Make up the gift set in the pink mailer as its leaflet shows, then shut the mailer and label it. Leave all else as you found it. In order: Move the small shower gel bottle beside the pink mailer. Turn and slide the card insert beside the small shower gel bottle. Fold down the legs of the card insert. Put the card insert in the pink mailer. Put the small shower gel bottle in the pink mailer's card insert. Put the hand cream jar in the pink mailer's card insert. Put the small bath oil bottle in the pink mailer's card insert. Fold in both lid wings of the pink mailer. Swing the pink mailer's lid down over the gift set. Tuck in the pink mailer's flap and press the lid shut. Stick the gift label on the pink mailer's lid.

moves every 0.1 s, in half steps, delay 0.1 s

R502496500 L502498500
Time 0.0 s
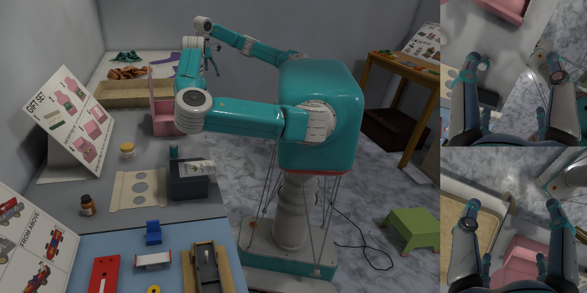C532 R484602584500600500482501402126t500427623i572500623m500572623r428500623e539578620 L481603488500600500518500598126t500573623i573500623m500427623r427500623e486573419

R502492500 L502492500
R502482500e504482499 L502482500e502482500
R502466500e506464499 L502466500e506464499
R504452499500500502500e508452498 L504454499500500502500e508452498
R504446499e505448497 L504446499e510446499
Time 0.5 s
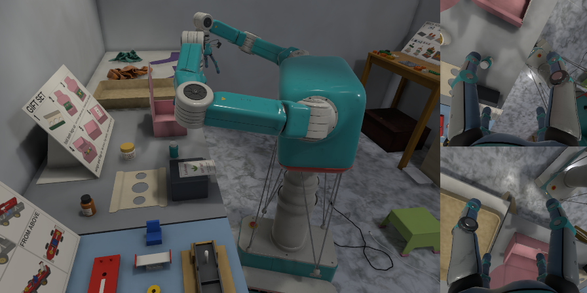C532 R484596584500600501482500402126t500427623i572500623m500572623r428500623e540571620 L481597488499600500518500598126t500573623i573500623m500427623r427500623e487567419

R502444500e505444495 L502442500e508444500
R502446500e505444495 L502444500e508446500
R502452500e505452497 L502454500e506452499
R500454500e503452497 L502454500e506452499
R500454500e503452497 L502454500e506452499
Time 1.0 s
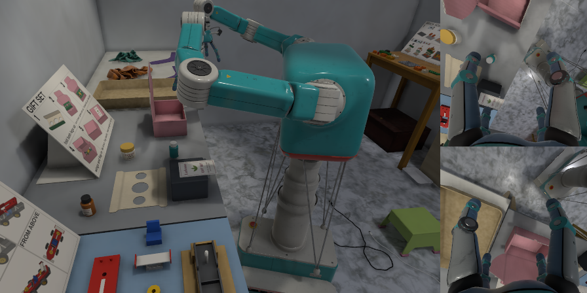C532 R484581584500600501482501402126t500427623i572500623m500572623r428500623e541557619 L481582488499600500518500598126t500573623i573500623m500427623r427500623e489552419

R502452500e506450499 L502452500e506452499
R502452500e504452499 L502452500e506452500
R502456501e504456499 L500456500e504454501
R502458500e504456499 L500458500e504456499
R502462500e504454499 L502462500e504456499
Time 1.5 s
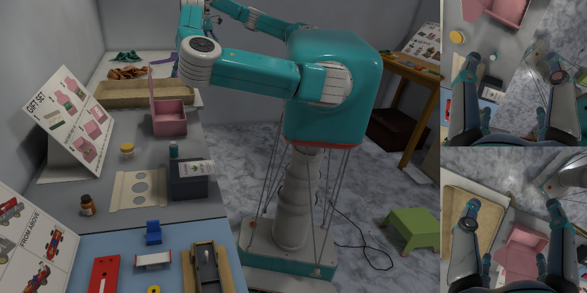C532 R484570584500600501482501402126t500427623i572500623m500572623r428500623e542544618 L481571488499600500518500598126t500573623i573500623m500427623r427500623e490540419

R502470500e504462499 L502472500e502466500
Re502480501 L502486500e501484498
Le500496500
hold
L502494500500500500500
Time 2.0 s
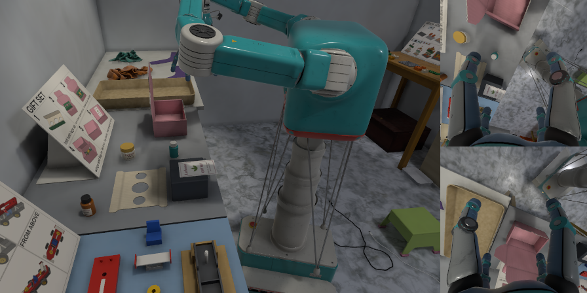C532 R483568584500600501482501402126t500427623i572500623m500572623r428500623e542539618 L481569488500600500518500598126t500573623i573500623m500427623r427500623e491535419

hold
Lt500497500i497500500m500503500r503500500
L495514495500496500500t500489500i489500500m500511500r511500500e501496489
L487538489500490500500t500488500i488500500m500512500r512500500e501500481
L478562479500484500500t500490500i489500500m500511500r511500500e499518473
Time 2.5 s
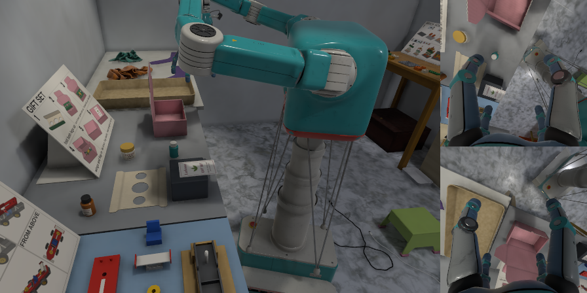C532 R484568584500600501482501402126t500427623i572500623m500572623r428500623e542539618 L480573487500600500515500599113t500563623i563500624m500437624r437500624e491535417

L471580474500480500500t500493500i489500500m500511500r511500500
L466588474500480500500t500495500i489500500m500511500r511500500
L466590474500478500500t500495500i489500500m500511500r511500500
L466592472500478500500t500494500i489500500m500511500r511500500
L466592474500478500500t500493500i489500500m500511500r511500500
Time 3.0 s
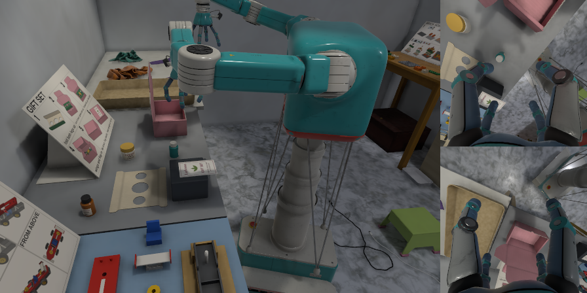C532 R484568584500600501482501402126t500427623i572500623m500572623r428500623e542539618 L471597480500600500496500600087t500553624i547500624m500453624r453500624e491547410

L468590473500478500500t500492500i495500500m500505500r505500500
L469584475500480500500t500491500i496500500m500504500r504500500
L476570479500484502500t500492500
L484550486500488502500t500500499i493500499m500507499r507500499
L491526490t500499500i499500500m500501500r501500500
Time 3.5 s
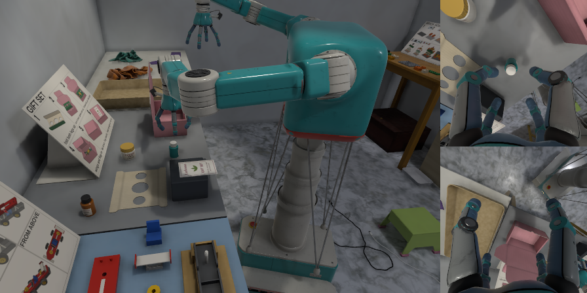C532 R484568584500600501482501402126t500427623i572500623m500572623r428500623e542539618 L463618474500600500479500598068t500542623i539500623m500461623r461500623e492558408

L497506497500498500500t500498500
Li502500500m500498500r498500500
Lt500498500
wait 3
L502492500
hold
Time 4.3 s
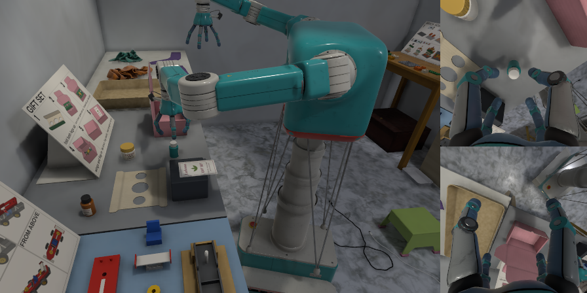C532 R484568584500600501482501402126t500427623i572500623m500572623r428500623e542539618 L462619474500600500478500598066t500540623i540500623m500460623r460500623e492558408

hold
hold
L500516502t500495500i495500500m500505500r505500500
L499536502t500496499i494500499m500506499r506500499
L499546502t500497500i497500500m500503500r503500500
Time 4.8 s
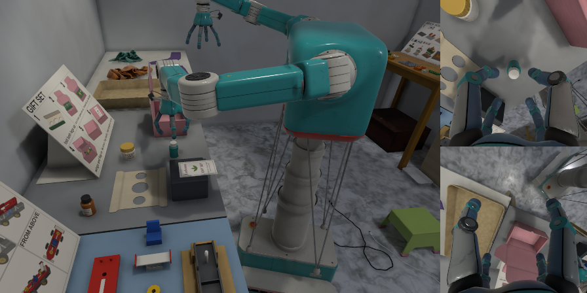C532 R484568584500600501482501402126t500427623i572500623m500572623r428500623e542539618 L462621474501600500478500598062t500538623i538500623m500462623r462500623e492560408

L499544502500498502500t500496499i496500499m500504499r504500499
L502540501t500492499i490500498m500510498r510500498
L502532500t500498500i497500500m500503500r503500500
L502518500t500502501i503500501m500497501r497500501
hold
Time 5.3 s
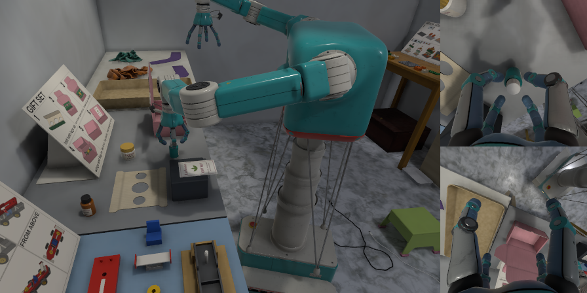C532 R484568584500600501482501402126t500427623i572500623m500572623r428500623e542539618 L462632475500600500477500597051t500533623i531500622m500469622r469500622e492565410

L502498500
hold
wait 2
Lt500494500i495500500m500505500r505500500
hold
Lt500494500i495500500m500505500r505500500
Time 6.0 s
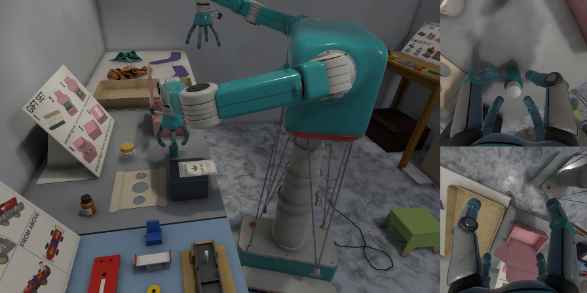C532 R484568584500600501482501402126t500427623i572500623m500572623r428500623e542539618 L462632475500600500477500597051t500531623i533500623m500467623r467500623e492565410

Lt500494500i495500500m500505500r505500500
Lt500494500i495500500m500505500r505500500
Lt500494500i495500500m500505500r505500500
Lt500494500i495500500m500505500r505500500
Lt500494500i495500500m500505500r505500500
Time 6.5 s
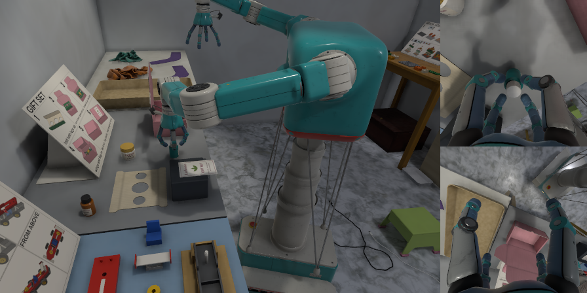C532 R484568584500600501482501402126t500427623i572500623m500572623r428500623e542539618 L462632475500600500477500597033t500521623i525500623m500475623r475500623e492565410

Lt500494500i495500500m500505500r505500500
Lt500494500i495500500m500505500r505500500
Lt500494500i495500500m500505500r505500500
Lt500494500i495500500m500505500r505500500
Lt500500499i495500500m500500499r505500500
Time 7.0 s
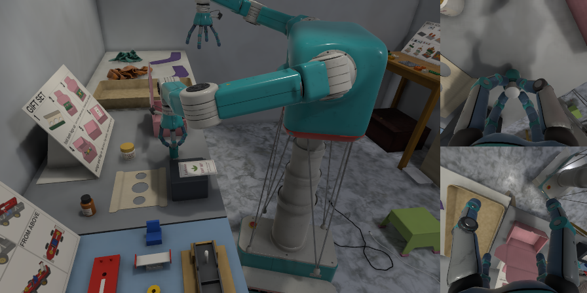C532 R484568584500600501482501402126t500427623i572500623m500572623r428500623e542539618 L462632475500600500477500597021t500514624i518500623m500480624r482500623e492565410

Li495500500m500500499r505500500
Lt500494498i496500499m500506498r503500499
Lt500489496i491500495m500513495r509500495
Lt500486494i485500491m500518492r515500491
Lt500486493i483500491m500520491r517500491
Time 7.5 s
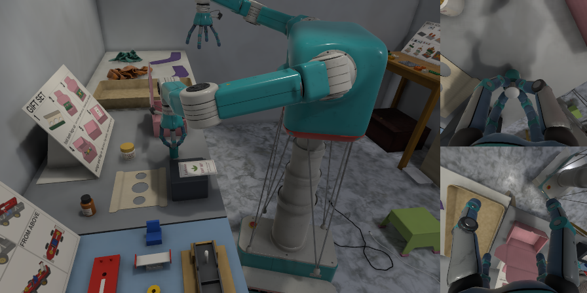C532 R484568584500600501482501402126t500427623i572500623m500572623r428500623e542539618 L462632475500600500477500597019t500512624i516500623m500480623r484500623e492565410

hold
L502490501m500519491
L504480507
L511472520
L525468539
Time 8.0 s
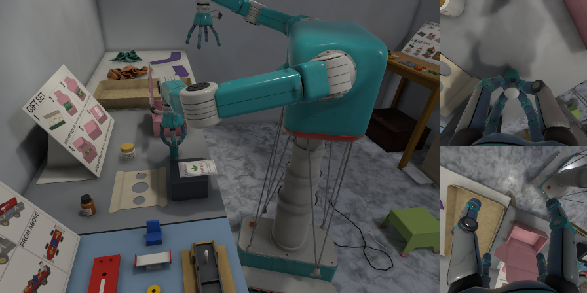C532 R483568584500600501482501402126t500427623i572500623m500572623r428500623e542539618 L462630476500600500477500597018t500512624i516500623m500480624r484500623e492564411

L535474555
L543484570
L546494575
L547498577
L542500568
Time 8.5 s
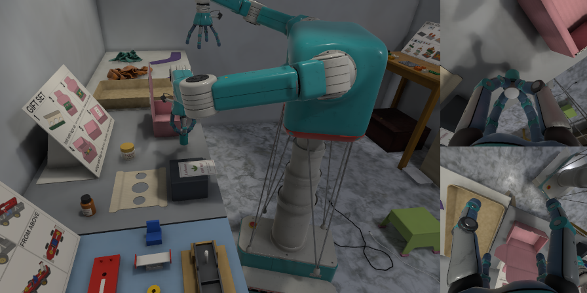C532 R484568584500600501482501402126t500427623i572500623m500572623r428500623e542539618 L472626493500600500478500597018t500512624i516500623m500480624r484500623e491564424

L534506551
L524514535
L517522527
L511520518
L506508507
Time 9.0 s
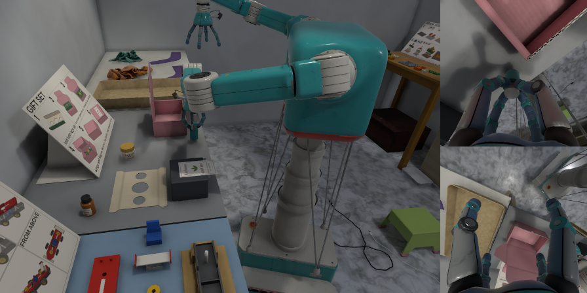C532 R484568584500600501482501402126t500427623i572500623m500572623r428500623e542539618 L479631505500600500477500597018t500512624i516500623m500480624r484500623e492567434

hold
hold
L502496500t500488493i484499491r516499491
hold
L502500500t500488494i484499491r516499491
L502504500i484499491r516499491
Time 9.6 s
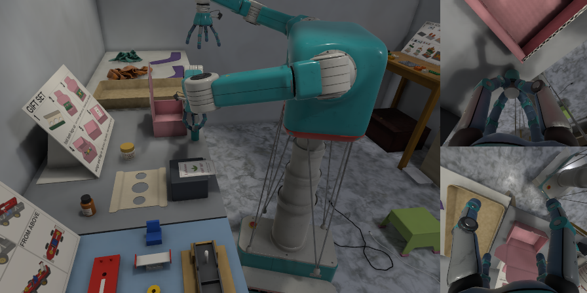C532 R484568584500600501482501402126t500427623i572500623m500572623r428500623e542539618 L479631505500600500477500597018t500512623i516500623m500480624r484500623e492567434

L502506500i484499491r516499491
L500506500i484499491r516499491
Li484498491r516498491
L502496500i484498491r516498492
Li484498491r516498492
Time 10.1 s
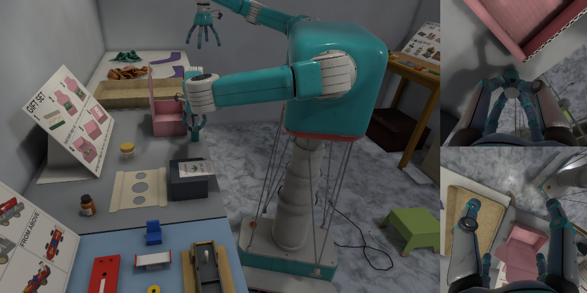C532 R484568584500600501482501402126t500427623i572500623m500572623r428500623e542539618 L479632505500600500477500597018t500512624i516500623m500480624r484500623e493567434

Li484498491r516498492
Li484498491r516498491
Li484498491r516498491
Li484498491r516498491
Lt500494497i492499496m500510496r508499496
Lt500501500i499500500m500501500r500500501
Lt500502500i501500500m500499500r498500500
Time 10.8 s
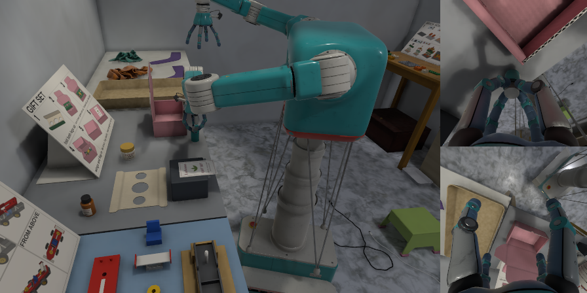C532 R484568584500600501482501402126t500427623i572500623m500572623r428500623e542539618 L479632505500600500477500597020t500513624i517500623m500480624r484500623e493567434

Lt500502500i502500500m500497500r497500500
L502498500t500503499i503500499m500496499r497500499
Lt500510500i508500500m500493500r493500500
Lt500513500i511500500m500491500r490500500
Lt500510500i508500500m500495500r492500500
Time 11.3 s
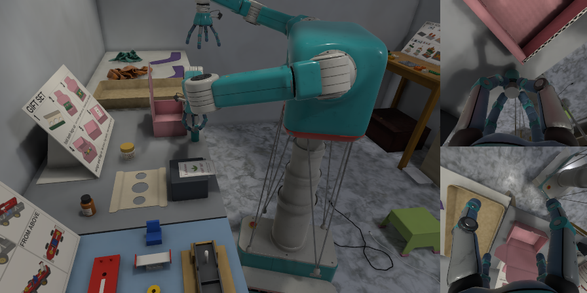C532 R484568584500600501482501402126t500427623i572500623m500572623r428500623e542539618 L479632505500600500477500597037t500523624i524500623m500473624r477500623e493567434

Li504500500m500499499
hold
Lm500501500
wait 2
L500470498t500508500i508500500m500492500r492500500
L498442490500498500500t500517500i517500500m500484500r484500500
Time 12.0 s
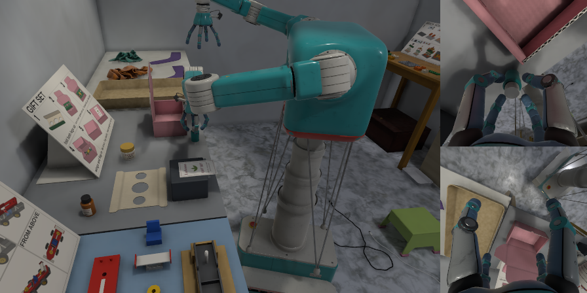C532 R483568584500600501482501402126t500427623i572500623m500572623r428500623e542539618 L479630505500600500478500597046t500530624i529500623m500470623r470500623e492566434

L484430463500492500500t500523500i524500500m500477500r477500500
L471434437500486500500t500525500i527500500m500474500r473500500
L458446416500482500500t500525500i526500500m500474500r474500500
L453460407500478500500t500516499
L450478401500474498500m500491499
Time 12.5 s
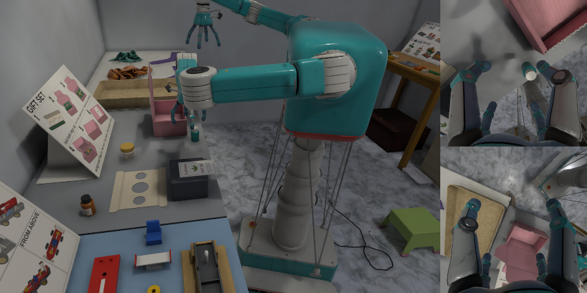C532 R484568584500600501482501402126t500427623i572500623m500572623r428500623e542539618 L470616487500600500464499593118t500566624i565500624m500435624r435500624e490558417

L448490402500472498500
L446496400500470500500
L446498400500470500500
L447498400498470500500
L448500402498470500500
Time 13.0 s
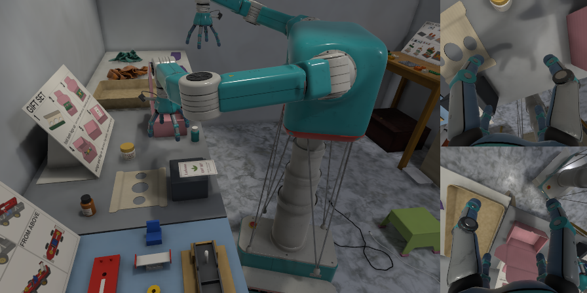C532 R484568584500600501482501402126t500427623i572500623m500572623r428500623e542539618 L456615461500600500441500580122t500568623i568500624m500432623r433500623e494556398

L449510399500470500500
L451518399500472500500
L456524402500474500500
L460526409499474502500
L469524427499480502500
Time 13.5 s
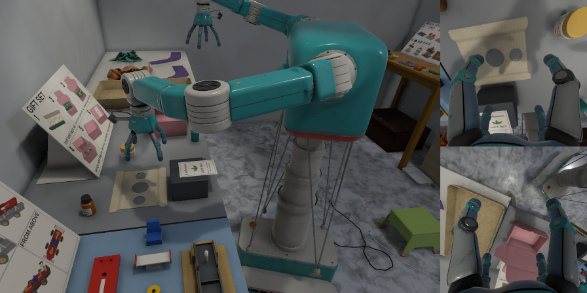C532 R484568584500600501482501402126t500427623i572500623m500572623r428500623e542539618 L444620437501600500423500564122t500568623i568500624m500432623r433500623e498557388

L476516446500486500500
L489508472500492500500
hold
hold
hold
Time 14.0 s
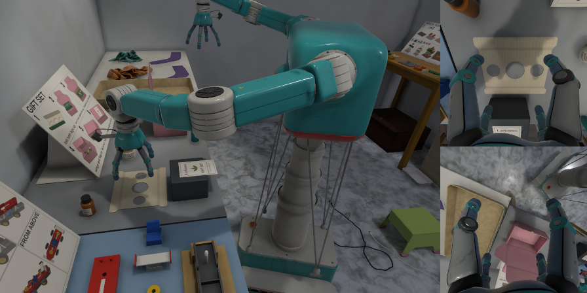C532 R484568584500600501482501402126t500427623i572500623m500572623r428500623e542539618 L440623427500600500418500557122t500568623i568500624m500432623r433500623e499559386

L501522504
L501550506
L503564505
L503562503
L504554501
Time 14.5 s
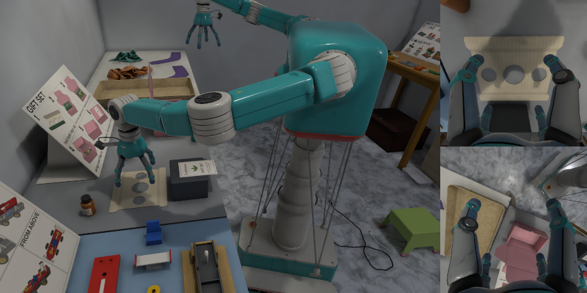C532 R483568584500600501482501402126t500427623i572500623m500572623r428500623e542539618 L440636428500600500418500557122t500568623i568500624m500432623r433500623e499565389

L504544501
L502524500
hold
hold
hold
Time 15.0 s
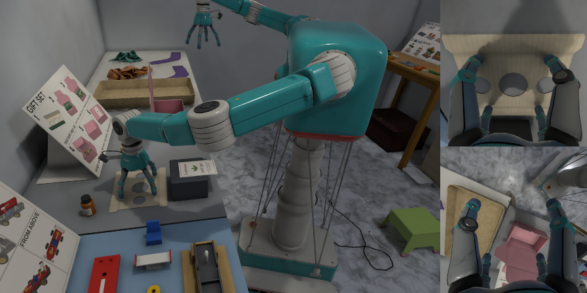C532 R484568584500600501482501402126t500427623i572500623m500572623r428500623e542539618 L440642428500600500418500557122t500568623i568500624m500432623r433500623e499568390

L500500500
L500504500
L502506500
L502508500
L502508500
L502496500
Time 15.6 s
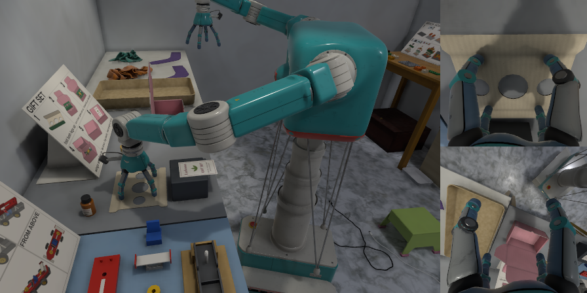C532 R484567584500600501482501402126t500427623i572500623m500572623r428500623e542539618 L440644428500600500418500557123t500568623i568500624m500432623r432500623e499569391

hold
hold
hold
hold
L502498500
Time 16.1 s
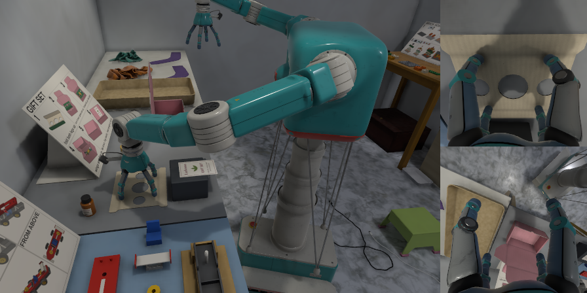C532 R484568584500600501482501402126t500427623i572500623m500572623r428500623e542539618 L440643428500600500418500557123t500568623i568500623m500432623r432500623e499569391

hold
L502500500
L502502500
L500504502500508500500
L500506506500520500500
L498506509500530500500
L499504511500534500500i499500500
L498504515500536500500
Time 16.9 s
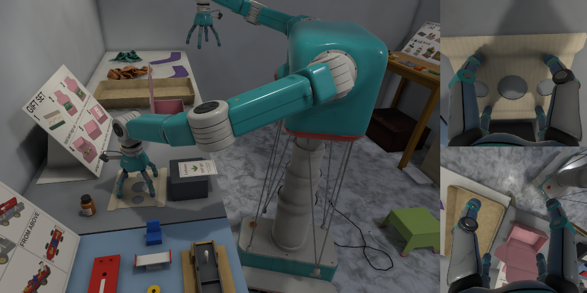C532 R484568584500600501482501402126t500427623i572500623m500572623r428500623e542539618 L439644430500600501427499568123t500568623i569500623m500431623r432500623e498569392

L499504519498536500500i498500500m500502500
L498504523498534500500
L499504529500534500500i498500500r501500500
L504504538500534500500
L506504548500534500500m500501501
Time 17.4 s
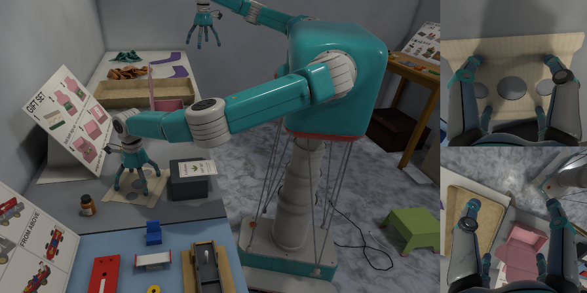C532 R484568584500600501482501402126t500427623i572500623m500572623r428500623e542539618 L438644437500600501454499589122t500568623i568500623m500432623r432500623e496570398

L510504553500532500500
L516504556498528500500m500502501
L523504558498522500500i499500501
L527504555500516500500
L527504551500514500500t500499501
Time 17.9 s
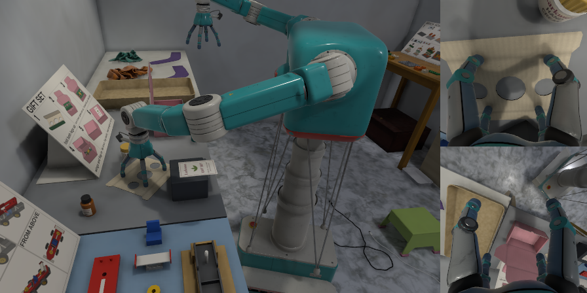C532 R484568584500600501482501402126t500427623i572500623m500572623r428500623e542539618 L442644451500600500474500597123t500568623i568500623m500432623r432500623e495570404

L525504543500512500500m500503501
L520504528
L512504514
Lr501500501
Lt500499500
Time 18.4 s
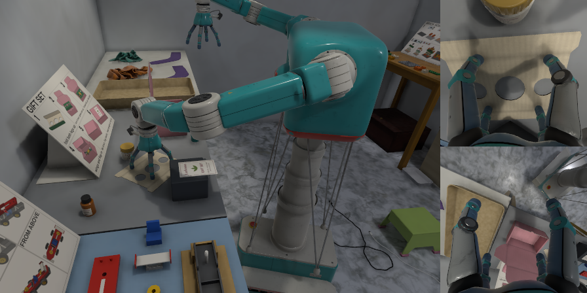C532 R484568584500600501482501402126t500427623i572500623m500572623r428500623e542539618 L445644456500600501479499598123t500568624i568500623m500432623r432500623e494570406

hold
hold
Lm500503501
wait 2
Lm500503501
hold
L509504512
L517504533500498500500
L525504549m500503501
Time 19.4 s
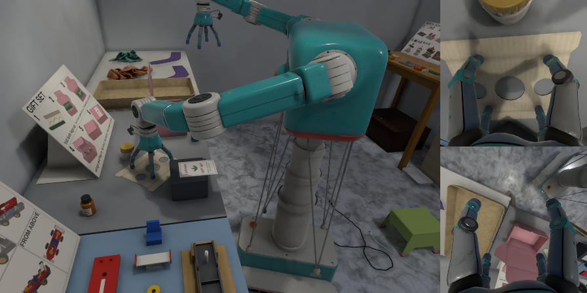C532 R484568584500600501482501402126t500427623i572500623m500572623r428500623e542539618 L446644458500600500479500598122t500568623i568500623m500432623r432500623e494570408

L530504554r501500500
L536504551500508500500t500500499
L543504547500516500500
L544504534500524500500
L540504519500530500500
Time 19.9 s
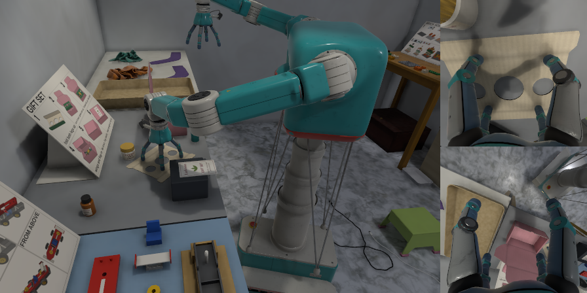C532 R484568584500600501482501402126t500427623i572500623m500572623r428500623e542539618 L455644471500600500489500599122t500568622i568500623m500432623r433500623e493571412

L534504506500534500500t500500501
L531504498500534500500r499500500
L528504495500534500500
L527504491500536500500
L524504490500536498500
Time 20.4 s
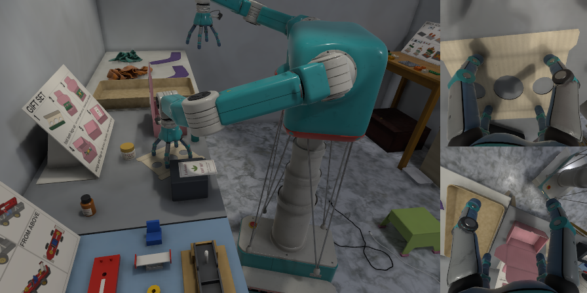C532 R484568584500600501482501402126t500427623i572500623m500572623r428500623e542539618 L462644472500600500516500599122t500568623i568500623m500433623r432500623e494570409

L520504491500536498500i498500500
L521504493501536498500
L521504495501536498500i497500501m500502500
L523504494500536498500t500499500i498500501r501500500
L528504497500536498500
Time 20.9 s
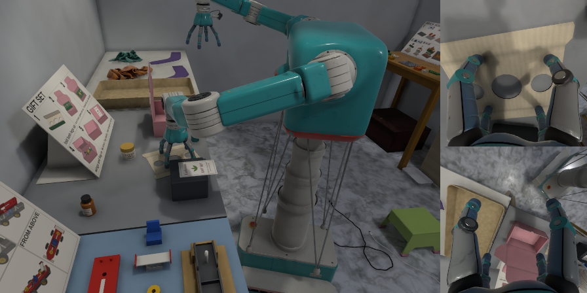C532 R484568584500600501482501402126t500427623i572500623m500572623r428500623e542539618 L467644470500600500550500587122t500568623i568500623m500432623r432500623e494569406

L542504502500532498500
L553504505500526498500i497500501
L562502509500518498500m500502501
L565502510500510498500
L559502512i496500501
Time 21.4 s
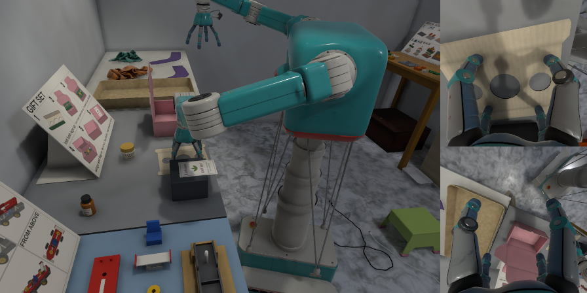C532 R484568584500600501482501402126t500427623i572500623m500572623r428500623e542539618 L479644472500600500566500575122t500568623i568500623m500432623r433500623e495569404

L552504509
L539504507m500502501
L521504501500500498500r499500500
hold
hold
